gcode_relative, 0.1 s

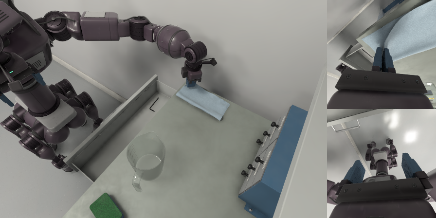R 523 -84 1136, 0 0 -100, 0 -100 0, 94. L 838 426 927, 0 0 -100, 73 -68 0, 5. Camera 1100 -144 1565, -35 47 -81, 81 59 -1

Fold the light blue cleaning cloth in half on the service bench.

T2 G91 G1 X3.1 Y-5.0 Z2.6 A0.3 B1.0 C-1.5 S7.3
